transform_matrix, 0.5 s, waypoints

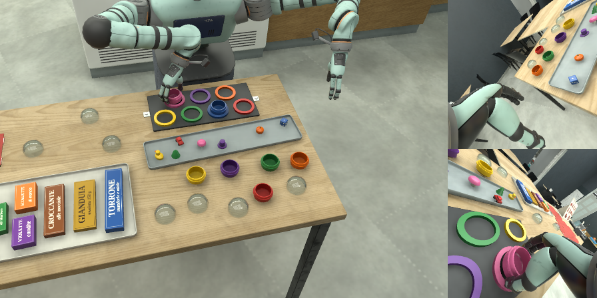R 428 -142 828, 0 0 -100, 57 -82 0, 45, tips 12 8 104, 18 67 105, 3 65 105. L 599 340 931, 0 0 -100, -96 27 0, 71, tips 13 3 105, 17 -81 106, 3 -81 105. Base. Camera 1516 -266 1822, -63 18 -76, 24 97 3
right matrix: 0.822 0.569 -0.004 0.428 0.569 -0.822 0.002 -0.142 -0.002 -0.004 -1.000 0.828; gripper: 0.045; thumb: 0.012 0.008 0.104; index: 0.018 0.067 0.105; middle: 0.003 0.065 0.105
left matrix: -0.267 -0.964 0.002 0.599 -0.964 0.267 0.001 0.340 -0.001 -0.001 -1.000 0.931; gripper: 0.071; thumb: 0.013 0.003 0.105; index: 0.017 -0.081 0.106; middle: 0.003 -0.081 0.105
base: 0.000 0.000 0.000

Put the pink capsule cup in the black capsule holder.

right matrix: 0.822 0.569 -0.005 0.428 0.569 -0.822 0.001 -0.142 -0.004 -0.003 -1.000 0.829; gripper: 0.049; thumb: 0.012 0.007 0.104; index: 0.018 0.070 0.105; middle: 0.003 0.067 0.105
left matrix: -0.267 -0.964 0.001 0.599 -0.964 0.267 0.001 0.340 -0.002 -0.001 -1.000 0.931; gripper: 0.072; middle: 0.003 -0.082 0.105
